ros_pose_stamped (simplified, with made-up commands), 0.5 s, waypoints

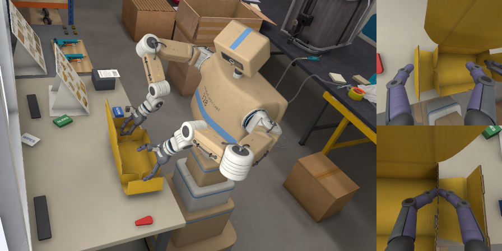R 444 -166 861, 59 -5 -81, -8 -100 0, 0, tips 0 -9 145, 0 3 146. L 448 127 953, 46 -34 -82, -7 -93 35, 111, tips 0 65 147, 0 -63 148. Base. Camera 861 962 1942, -44 -64 -62, -89 41 21
right_pose: {position: {x: 0.4435, y: -0.1660, z: 0.8611}, orientation: {x: 0.950, y: -0.039, z: 0.310, w: 0.012}}
right_gripper: {position: 0.0000}
right_thumb: {thumb_x: 0.0000, thumb_y: -0.0090, thumb_z: 0.1447}
right_index: {index_x: 0.0000, index_y: 0.0034, index_z: 0.1461}
left_pose: {position: {x: 0.4484, y: 0.1273, z: 0.9527}, orientation: {x: 0.953, y: 0.009, z: 0.240, w: 0.183}}
left_gripper: {position: 0.1112}
left_thumb: {thumb_x: 0.0000, thumb_y: 0.0648, thumb_z: 0.1470}
left_index: {index_x: 0.0000, index_y: -0.0630, index_z: 0.1480}
base: {forward: 0.0000, left: 0.0000, turn_left: 0.000}

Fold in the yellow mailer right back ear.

right_pose: {position: {x: 0.4428, y: -0.1660, z: 0.8579}, orientation: {x: 0.952, y: -0.039, z: 0.305, w: 0.013}}
right_thumb: {thumb_x: 0.0000, thumb_y: 0.0161, thumb_z: 0.1297}
right_index: {index_x: 0.0000, index_y: -0.0363, index_z: 0.1143}
left_pose: {position: {x: 0.4757, y: 0.1669, z: 0.9014}, orientation: {x: 0.889, y: 0.078, z: 0.310, w: 0.327}}
left_gripper: {position: 0.1031}
left_thumb: {thumb_x: 0.0000, thumb_y: 0.0589, thumb_z: 0.1462}
left_index: {index_x: 0.0000, index_y: -0.0588, index_z: 0.1468}
base: {forward: -0.0001, left: 0.0001, turn_left: 0.000}
